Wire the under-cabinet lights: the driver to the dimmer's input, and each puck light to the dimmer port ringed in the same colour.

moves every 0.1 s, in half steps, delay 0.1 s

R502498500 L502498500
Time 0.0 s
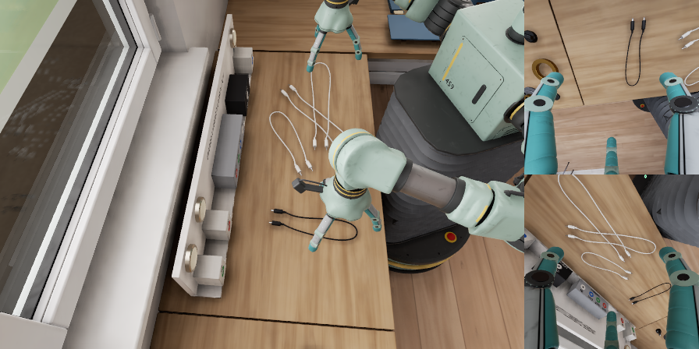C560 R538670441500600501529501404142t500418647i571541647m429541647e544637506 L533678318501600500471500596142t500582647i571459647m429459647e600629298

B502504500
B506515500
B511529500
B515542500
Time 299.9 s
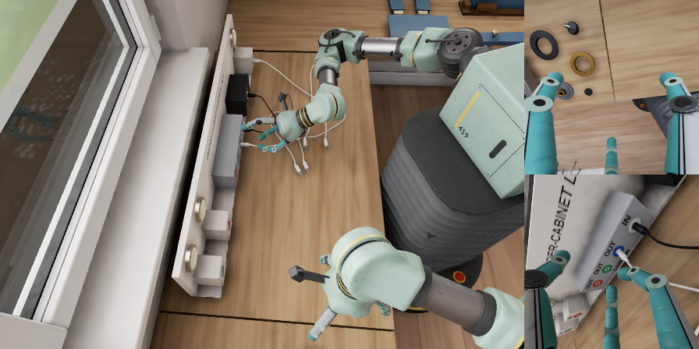C560 R488721403418558497558581494058t500427647i517509646m483510646e550692474 L530678277501600500471500596142t500582647i571459647m429459647e597629256

R472490458486480510500e494484500
R472488454486478512500
R470484452486474514500e492480500
R472482448488470516500
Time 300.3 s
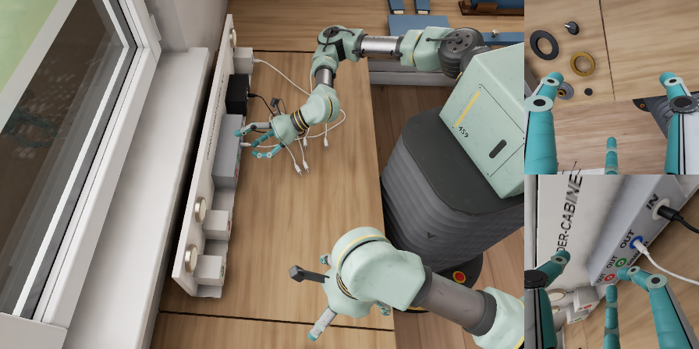C560 R484720396416553485554584493058t500427647i517509646m483510646e549690474 L530678277501600500471500596142t500582647i571459647m429459647e597629256

R472480446488468518500e492478502
R476476442490464520500
R480474442492460522500e492476500
R484474440494456522500
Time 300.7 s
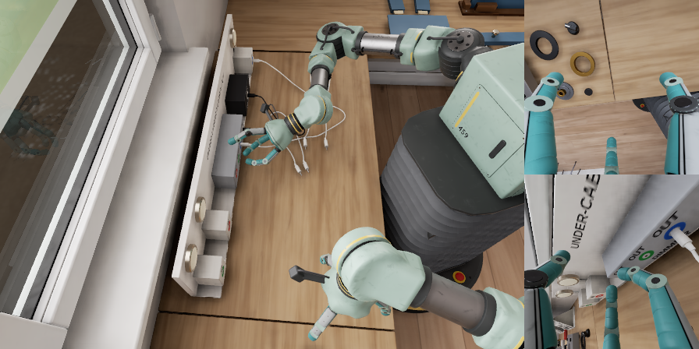C560 R479716385416542464545589498058t500427647i517509646m483510646e548687474 L530678277501600500471500596142t500582647i571459647m429459647e597629256

R492476442496452524500e492474502
R498478442498450524500
R508482446502448524500e492474502
R518486448504444524500
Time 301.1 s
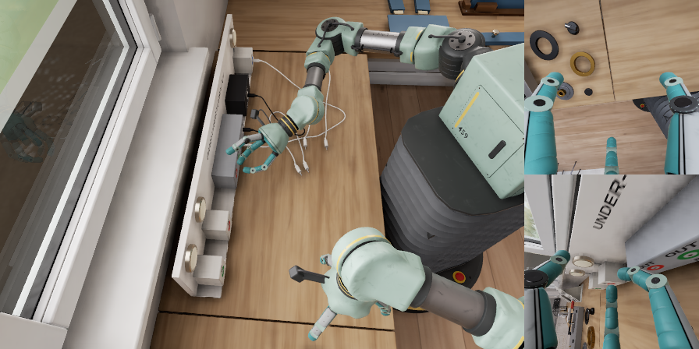C560 R478713376423532445535594506058t500427647i517509646m483510646e547684474 L530678277501600500471500596142t500582647i571459647m429459647e597629256

R526492454508442522500
R534500460510440522500e494474500
R542508468514440520500
R550516478516440518500
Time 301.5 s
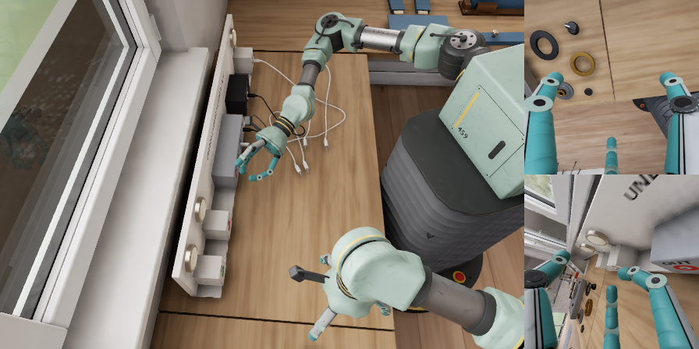C560 R482712369439526425519597518058t500427647i517509646m483510646e546680475 L530678277501600500471500596142t500582647i571459647m429459647e597629256

R554524490520440516500
R558530500522440512500
R560536510522442510500
R562540520524444508500
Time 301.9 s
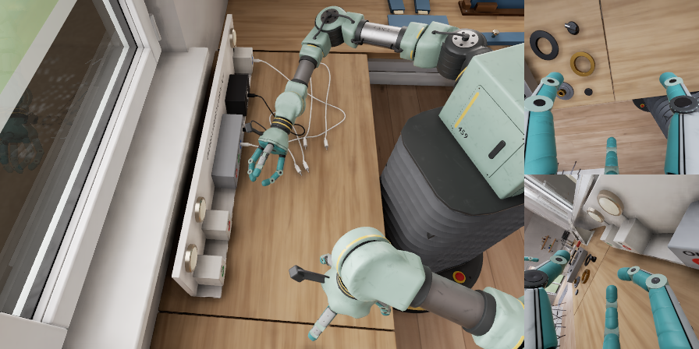C560 R490717367464530412502595532058t500427647i517509646m483510646e546676476 L530678277501600500471500596142t500582647i571459647m429459647e597629256

R562544530524446504500
R560544540526448502500e498482500
R558544548526452500500
R556544554526454498500
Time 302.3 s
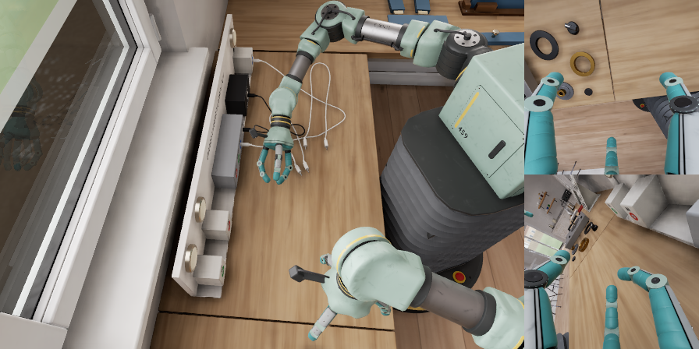C560 R500724372489541410488590542058t500427647i517509646m483510646e546672476 L530678277501600500471500596142t500582647i571459647m429459647e597629256

R552542560526458496500
R548536560526462494500
R544532562524466492500
R540526560522470492500
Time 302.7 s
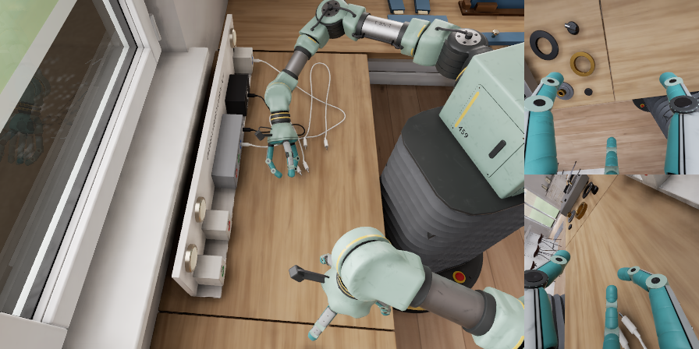C560 R509732381510553416479584551058t500427647i517509646m483510646e546669477 L530678277501600500471500596142t500582647i571459647m429459647e597629256

R536522558520474492500
R530518552518478492500
R526514546516482492500
R522510540514484492500
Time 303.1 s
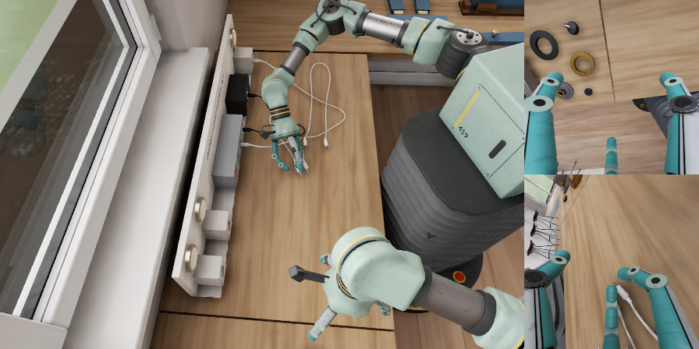C560 R515736392525562425475578557058t500427647i517509646m483510646e546666478 L530678277501600500471500596142t500582647i571459647m429459647e597629256

R518508532512488494500
R514504524508492496500
R510502514506494498500
hold
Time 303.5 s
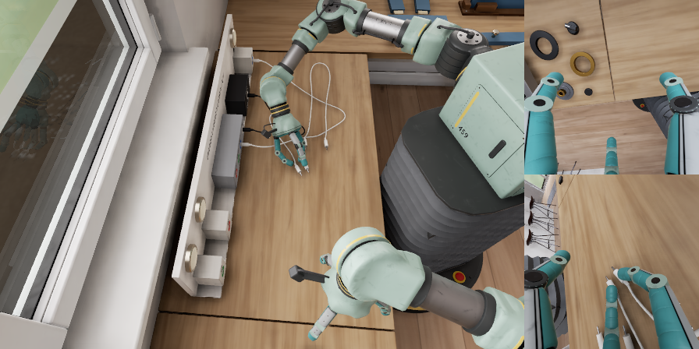C560 R517738396530565430474576559058t500427647i517509646m483510646e546665478 L530678277501600500471500596142t500582647i571459647m429459647e597629256

hold
hold
R502496500
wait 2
Ri497499500m503498500
hold
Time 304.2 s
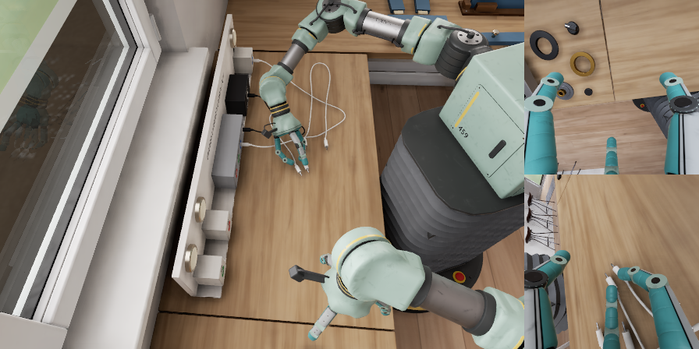C560 R517738397531565431473576560058t500427647i516509646m483510646e546665478 L530678277501600500471500596142t500582647i571459647m429459647e597629256

hold
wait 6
R498502502
R496508504500502500500
R494512502
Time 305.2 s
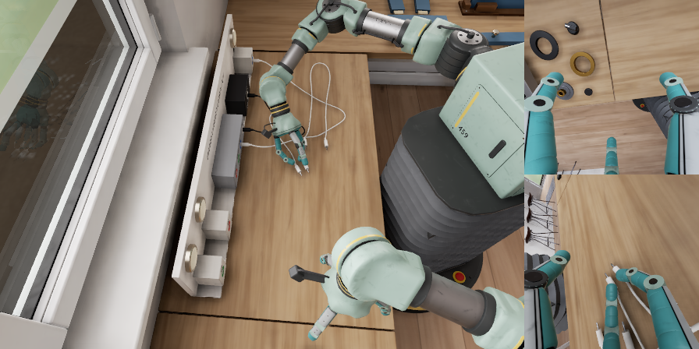C560 R517738397531565431473576560053t500427647i514508646m486508646e546665478 L530678277501600500471500596142t500582647i571459647m429459647e597629256

R498514502
R500514500
R502514500
hold
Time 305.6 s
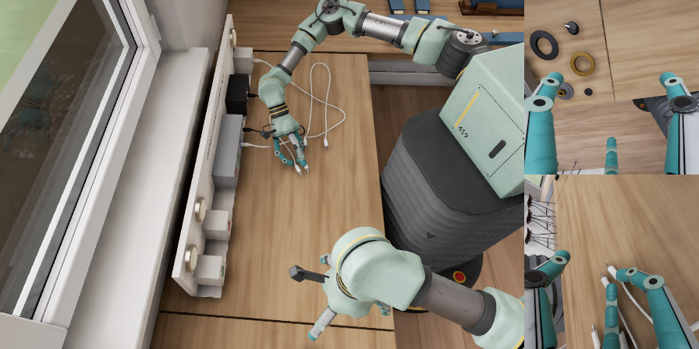C560 R516740397531565431474576560053t500427647i514508646m486508646e546667477 L530678277501600500471500596142t500582647i571459647m429459647e597629256

hold
hold
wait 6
R502502500
R502506500
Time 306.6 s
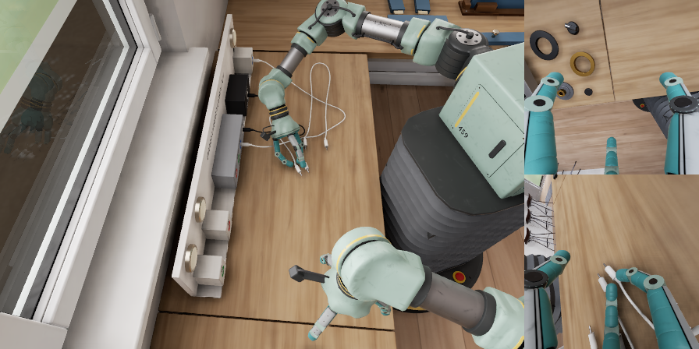C560 R516742397531565431474576560053t500427647i514508646m486508646e545667477 L530678277501600500471500596142t500582647i571459647m429459647e597629256

R502508500
R502508500
R504508500
R504508500
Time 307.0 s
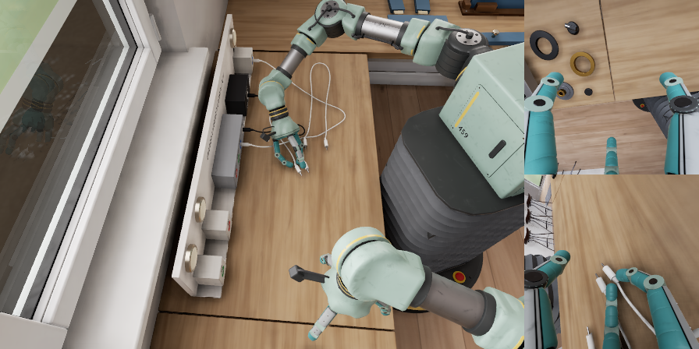C560 R516743397531565431474576560053t500427647i514508646m486508646e545668476 L530678277501600500471500596142t500582647i571459647m429459647e597629256

R504506500
Ri499501501m501502501
Ri499503502m500504502
Ri499505503m500506503
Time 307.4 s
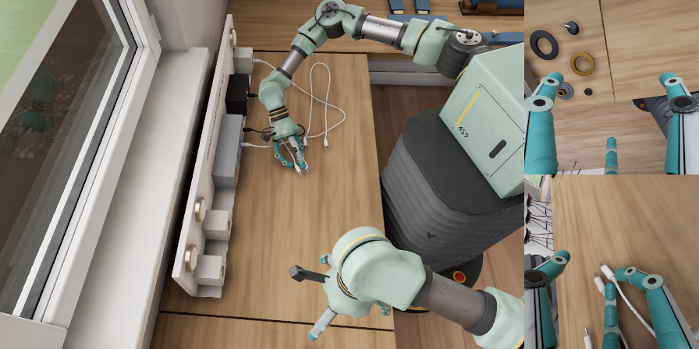C560 R516744398530565431474576560051t500427647i513506646m487506646e545669476 L530678277501600500471500596142t500582647i571459647m429459647e597629256

Ri500508503m499508503
Ri501509502m499510502
Ri491501498m510501498
Ri486498496m513499497
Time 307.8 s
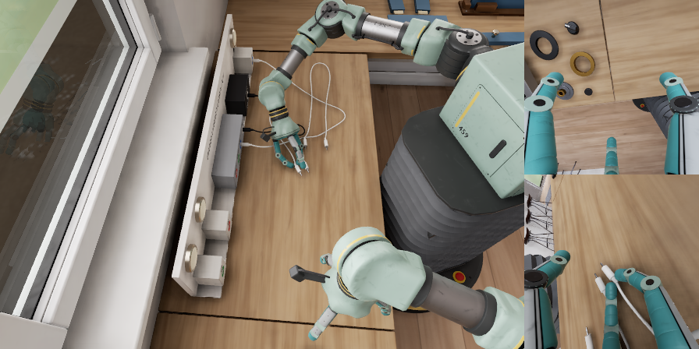C560 R516743397530565430474576560051t500427647i512507647m487507647e545669476 L530678277501600500471500596142t500582647i571459647m429459647e597629256

Ri488498496m511499497
Ri492501498m506502499
Ri493503499m505504500
Ri494504499m504505500
hold
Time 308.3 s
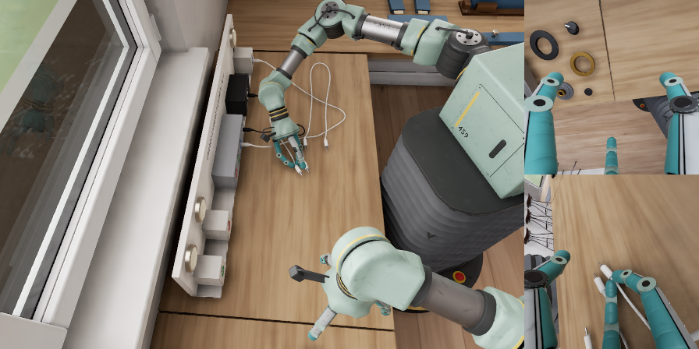C560 R516744398530565431474576560045t500427647i508505648m491505647e545669476 L530678277501600500471500596142t500582647i571459647m429459647e597629256

Ri495504499m503505500
hold
R504504500i496505499m502505501
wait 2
R504500500
R502494498
R502486498
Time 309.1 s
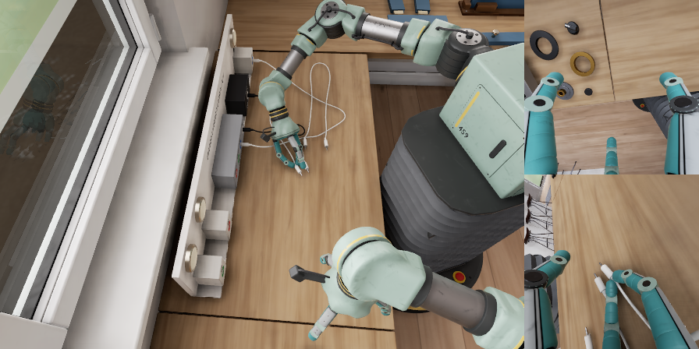C560 R516744398530565431474576560046t500427647i509505647m491505648e545669476 L530678277501600500471500596142t500582647i571459647m429459647e597629256

R502480500
R504472500i493501498m504502499
R504464500i491498497m508498497
R504460500i490497496m510497496
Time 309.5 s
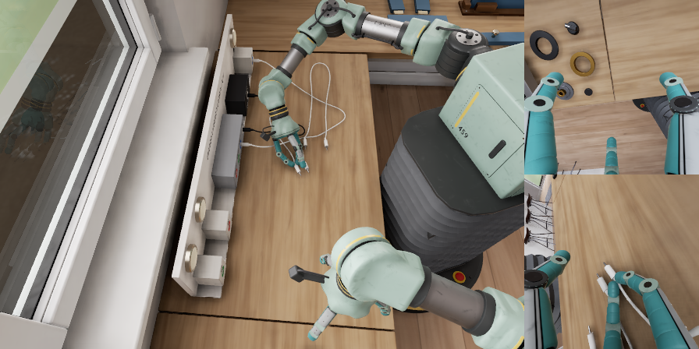C560 R516741397531565431474576560049t500427647i508509648m490510649e546667477 L530678277501600500471501596142t500582647i571459647m429459647e597629256

R502460500i490497496m512497496
R502470500i489498496m512497496
Rm513497495
hold
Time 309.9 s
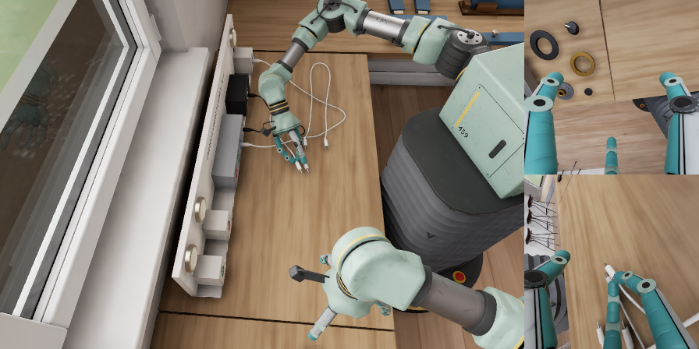C560 R516736397530565431474576560048t500427647i507508649m491509650e546665478 L530678277501600500471500596142t500582647i571459647m429459647e597629256

hold
hold
hold
hold
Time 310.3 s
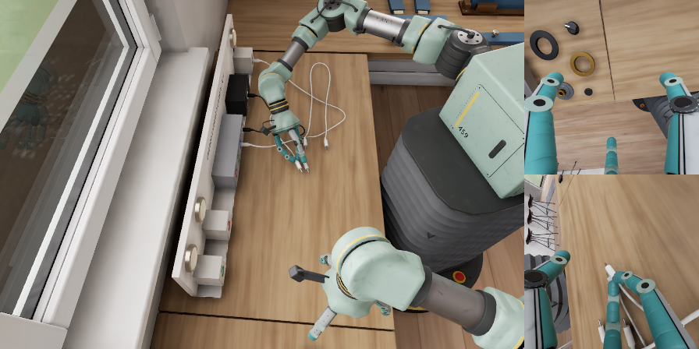C560 R516735398530565431474576560047t500427647i507508649m491509650e547664478 L530678277501600500471500596142t500582647i571459647m429459647e597629256

hold
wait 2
R496490480494504502500
R488484460488512506500
R482476444482518508500
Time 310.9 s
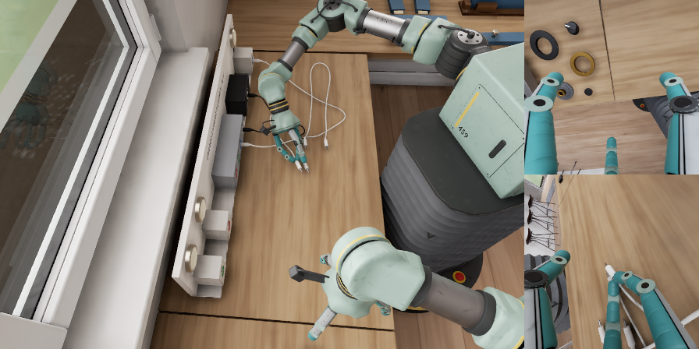C560 R516735397530565430474576560047t500427647i507508649m491509650e547665478 L530678277501600500471500596142t500582647i571459647m429459647e597629256

R478472436480522508500
R476466434478524508500
R474464432478528508500
R472460430476530508500
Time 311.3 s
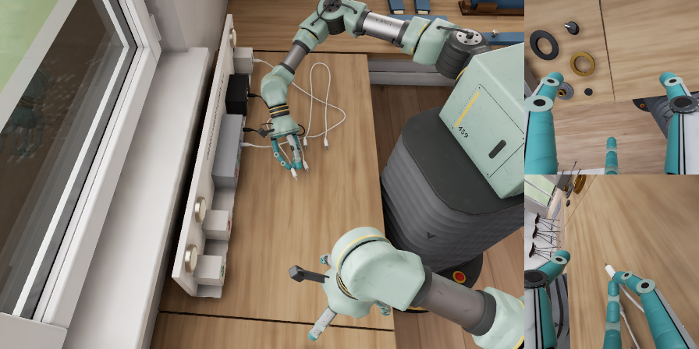C560 R512731386518557420477581553047t500427647i507508649m492509650e546667478 L530678277501600500471500596142t500582647i571459647m429459647e597629256

R470458432476534506500
R468454434476536504500
R468454438478538502500
R468454444480540500500
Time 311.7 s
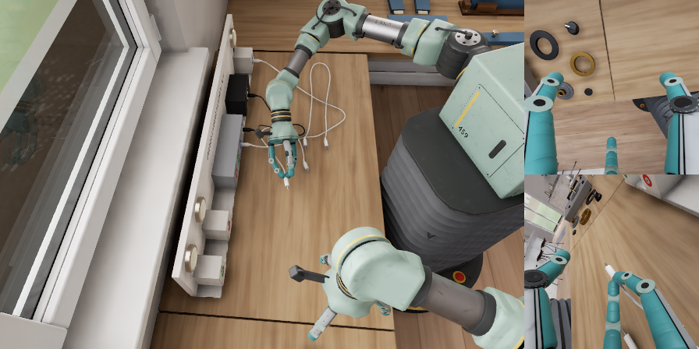C560 R506724375501547412484587546047t500427647i507508649m492509650e546670477 L530678277501600500471500596142t500582647i571459647m429459647e597629256

R468456448480542498500
R468460456482544496500
R470464464482544494500
R470468472486546492500
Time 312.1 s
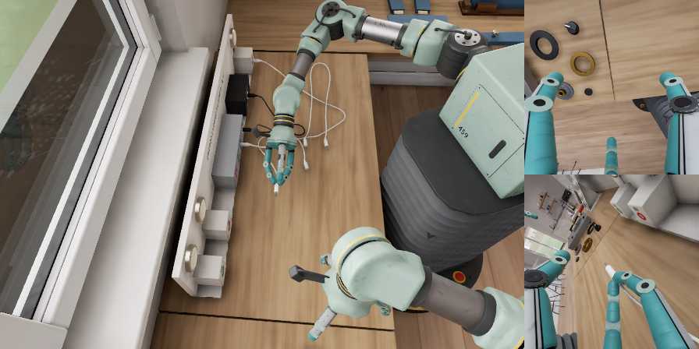C560 R501719367484539409494591541047t500427647i507508649m492509650e545670476 L530678277501600500471500596142t500582647i571459647m429459647e597629256

R472472480488546490500
R474476486490546488500
R478484494492546486500
R484492500496544486500e484472474
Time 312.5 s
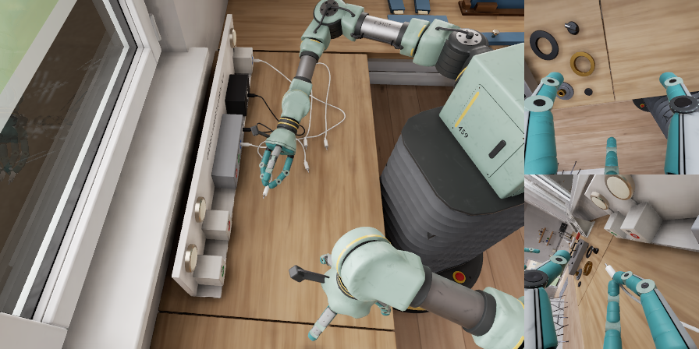C560 R496714363464534413508594534047t500427647i507508649m492509650e543666474 L530678277501600500471500596142t500582647i571459647m429459647e597629256

R488500508500544486500 Le494502504
R494504514502542484500
R500514518506540484500
R504512522508538484500
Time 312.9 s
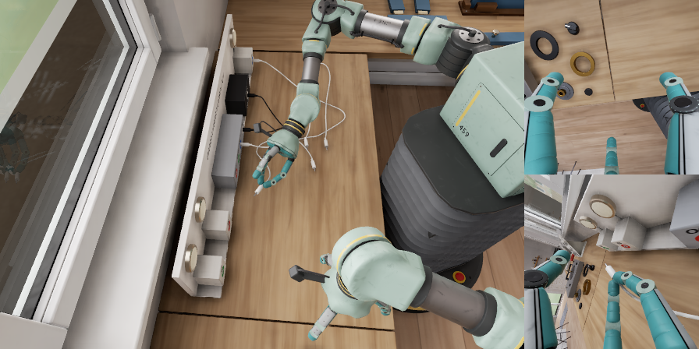C560 R493714364447536423523593528047t500427647i507508649m492509650e541662470 L530678277501600500471500596142t500582647i571459647m429459647e597629256

R510514524510536484500
R516518528512534484500
R518518530514530486500
R522520532514528486500
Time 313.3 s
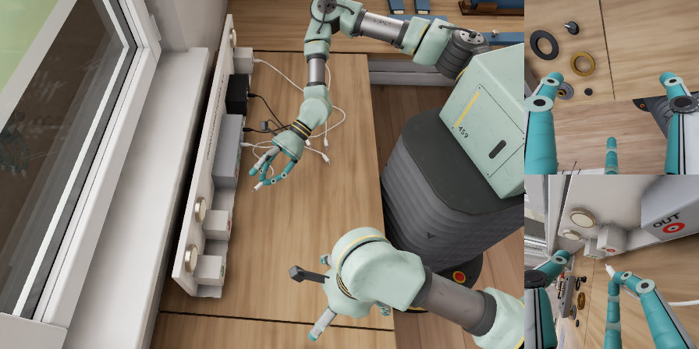C560 R493717368437545437537589526047t500427647i507508649m492509650e540658468 L530678277501600500471500596142t500582647i571459647m429459647e597629256

R524518532516526488500
R526516532516522488500
R526514530516520488500
R526510530516518490500
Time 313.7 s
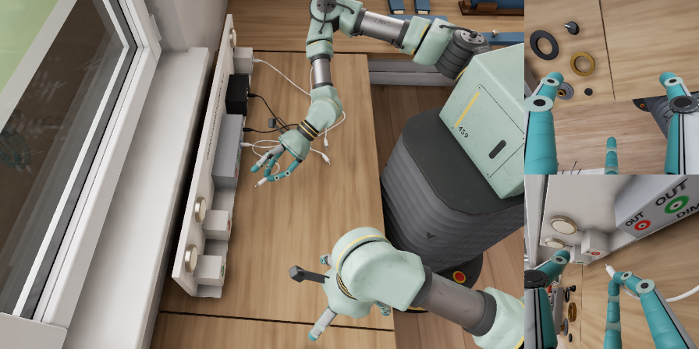C560 R496720373432554450547584527047t500427647i506508649m492509650e539656465 L530678277501600500471500596142t500582647i571459647m429459647e597629256

R526510528516516492500
R518508522512514496500e494502486
R506508512506516498500
R496510506502520502500e488526478
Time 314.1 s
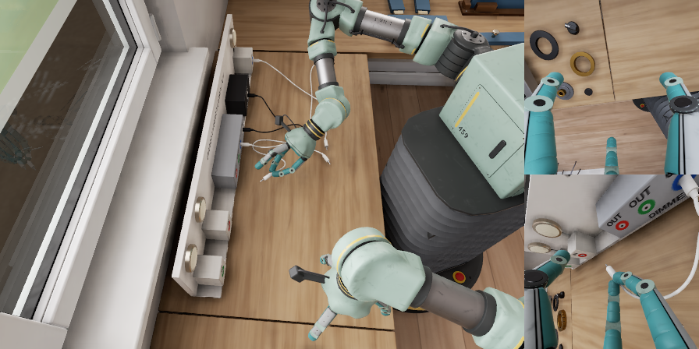C560 R500723378430561462554579529046t500427647i506508649m494508649e538654463 L530678277501600500471500596142t500582647i571459647m429459647e597629256

R488512504500526504500
R484516504500534506500
R480518504500538508500
R478518502498542510500
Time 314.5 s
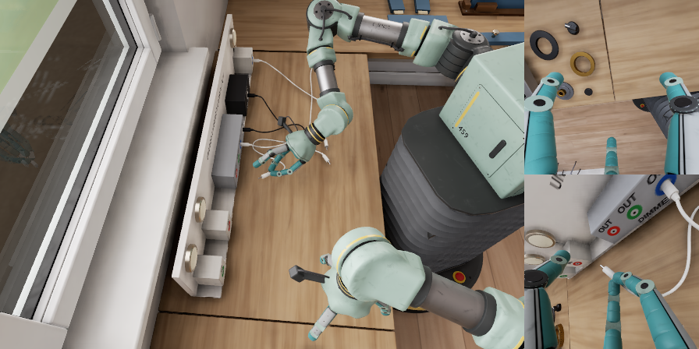C560 R498725379426560471556580522046t500427647i506508649m494508649e536658459 L530678277501600500471500596142t500582647i571459647m429459647e597629256

R478518502498542510500
R476518502498542510500
R474516502498542508500
R474512500498540508500
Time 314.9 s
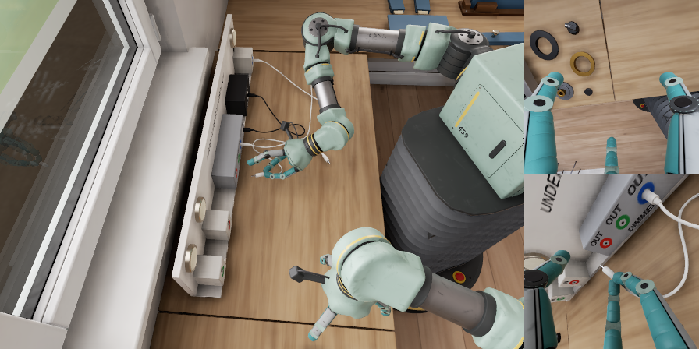C560 R494728380418556489556583509046t500427647i506508649m494508649e533664450 L530678277501600500471500596142t500582647i571459647m429459647e597629256

R478508500498534508500
R482506500500526506500
R488502500500520504500
hold
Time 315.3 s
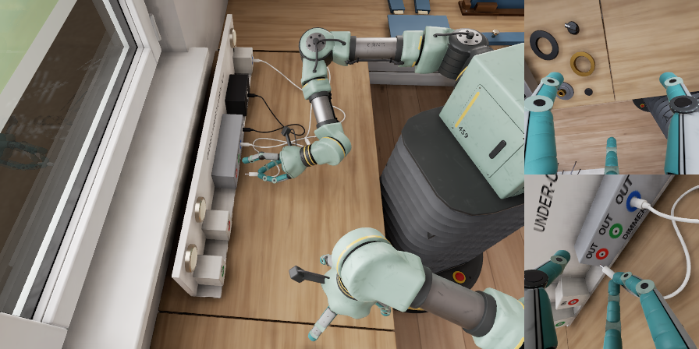C560 R489730380415553504553585497046t500427647i506508649m494508649e531668441 L530678276501600500471500596142t500582647i571459647m429459647e597629256

R498498500500506502500
hold
hold
R502498502
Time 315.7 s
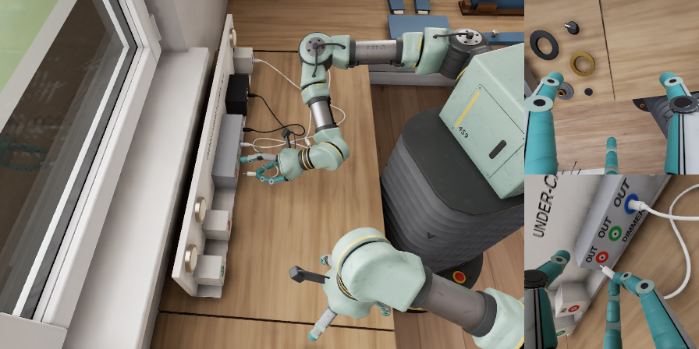C560 R488731380415552509552585495046t500427647i506508649m494508649e531669439 L530678276501600500471500596142t500582647i571459647m429459647e597629256

hold
hold
hold
R502498502
R502498504
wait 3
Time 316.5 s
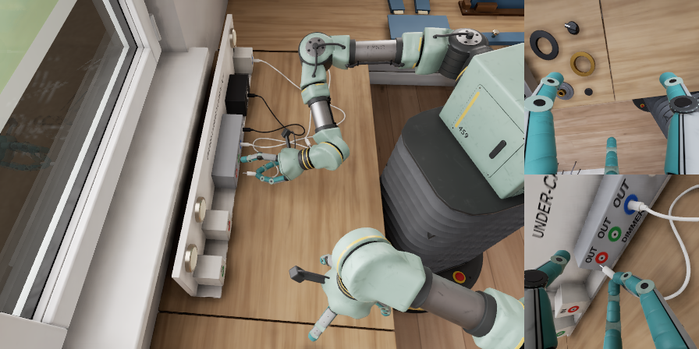C560 R488731381415552509552585495046t500427647i506508649m494508649e531669439 L530678276501600500471500596142t500582647i571459647m429459647e597629256

R502498500
hold
hold
hold
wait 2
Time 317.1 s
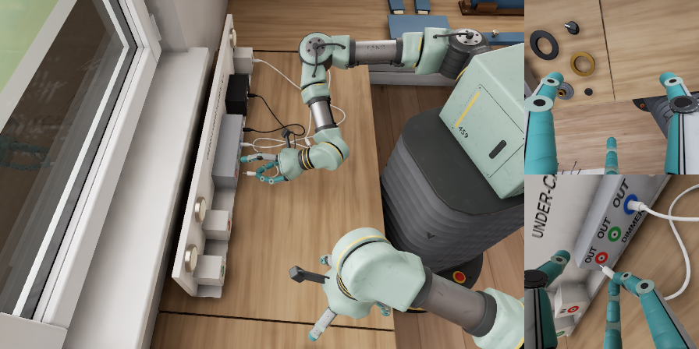C560 R488731381415552509552585495046t500427647i506508649m494508649e531669439 L530678276501600500471500596142t500582647i571459647m429459647e597629256

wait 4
R498496502498502494500
R494496502498506488500
R490494502498508484500
R490494502498508482500
R490494502496508482500
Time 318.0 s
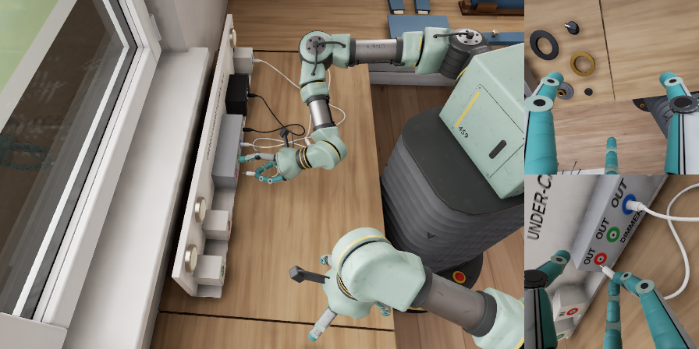C560 R487731381419557511557582492046t500427647i506508649m494508649e530667439 L530678276501600500471500596142t500582647i571459647m429459647e597629256

R490494502496508482500
R490496502496508482500
R492496502496508482500
R490496502496508482500
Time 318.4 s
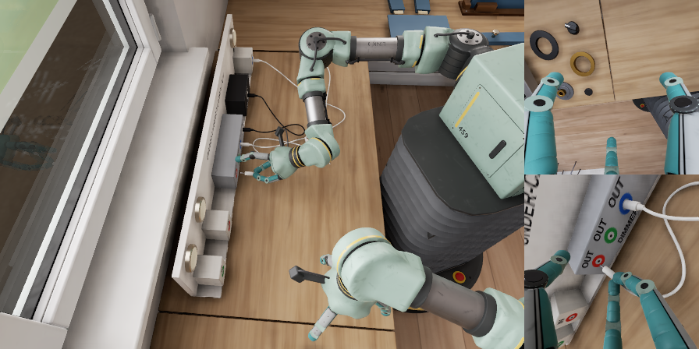C560 R485731381424564513563577489046t500427647i506508649m494508649e530665439 L530678276501600500471500596142t500582647i571459647m429459647e597629256

R492496502498508482500
R494496500498506486500
R498496500
hold
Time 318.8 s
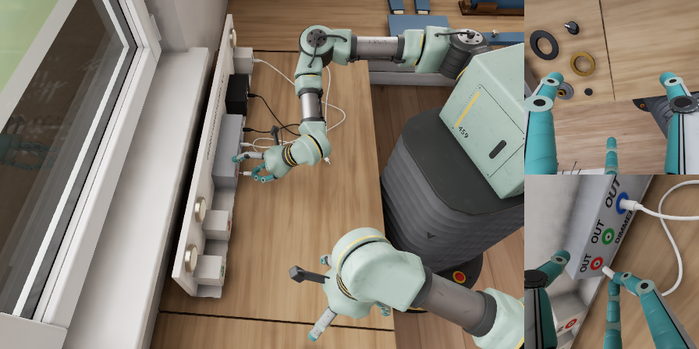C560 R484731381431571515570570485046t500427647i506508649m494508649e530664439 L530678276501600500471500596142t500582647i571459647m429459647e597629256

hold
hold
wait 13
R500496500
R498494500
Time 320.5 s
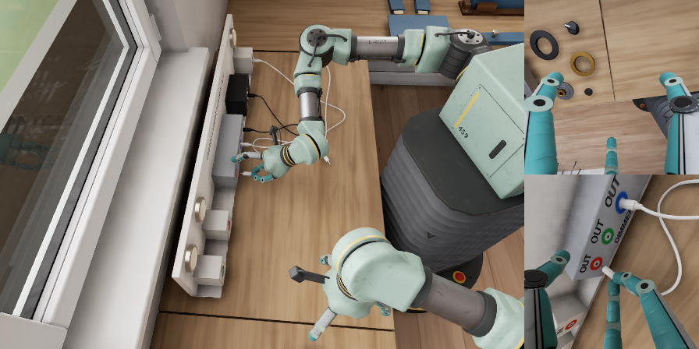C560 R484731381433572515571569484046t500427647i506508649m494508649e530663439 L530678276501600500471500596142t500582647i571459647m429459647e597629256

R496494498
R496494498
R496494498
hold
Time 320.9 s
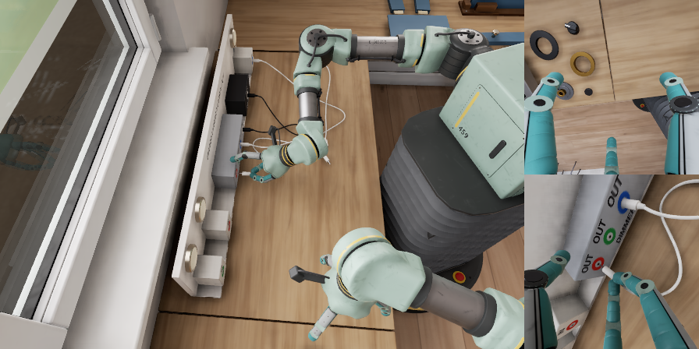C560 R483730381433572515571569484046t500427647i506508649m494508649e530663438 L530678276501600500471500596142t500582647i571459647m429459647e597629256

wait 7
R502498502
R500498504500500498500
hold
R498498502
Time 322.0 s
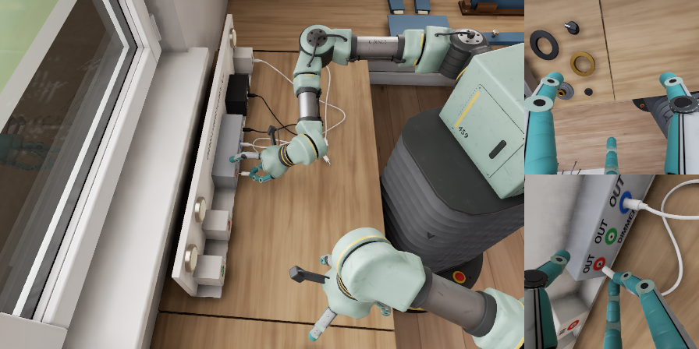C560 R482730381433573515571569484046t500427647i506508649m494508649e530663439 L530678276501600500471500596142t500582647i571459647m429459647e597629256

R496496500
R496496500
R496498500
R496498500
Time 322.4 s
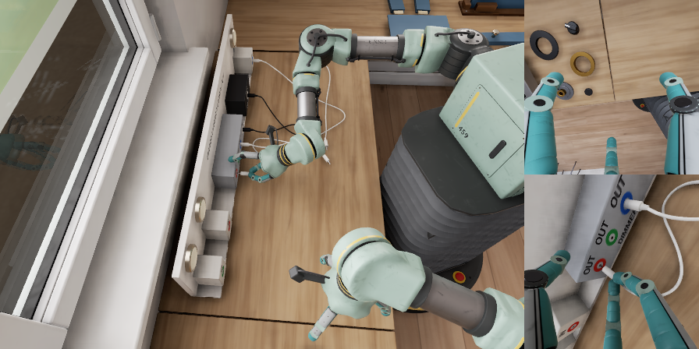C560 R482730381433573515571568484046t500427647i506508649m494508649e530663438 L530678276501600500471500596142t500582647i571459647m429459647e597629256

R496498502
R494496502
hold
hold
